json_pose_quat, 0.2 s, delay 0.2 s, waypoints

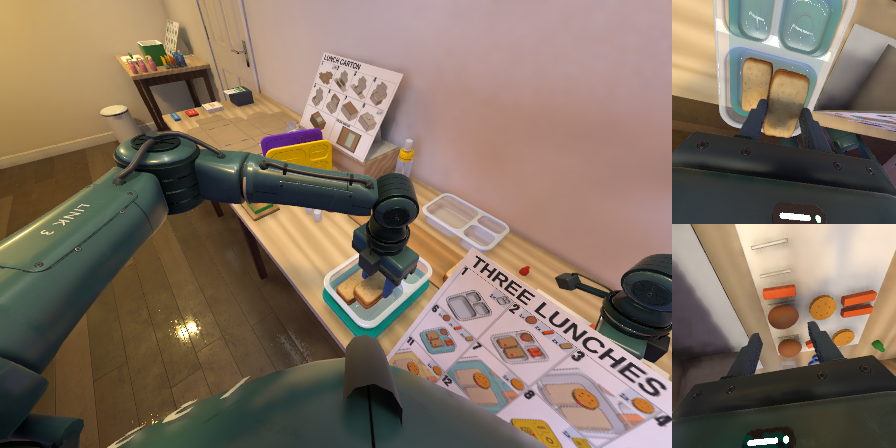R 304 -438 83, -15 -15 -98, 73 -69 -1, 64. L 393 -46 141, 0 0 -100, -70 -71 0, 46. Base. Head 6 45. Camera 111 8 576, 71 7 -70, 10 -100 0
{"right": {"position": [0.304, -0.438, 0.083], "rotation": [0.039, 0.913, 0.393, -0.099], "gripper": 0.064}, "left": {"position": [0.393, -0.046, 0.141], "rotation": [0.000, 0.925, -0.380, 0.001], "gripper": 0.046}, "base": [0.000, 0.000, 0.000], "head": [0.099, 0.779]}

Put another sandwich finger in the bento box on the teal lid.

{"right": {"position": [0.304, -0.438, 0.084]}, "left": {"position": [0.394, -0.047, 0.137], "gripper": 0.041}, "base": [0.000, 0.000, -0.001]}
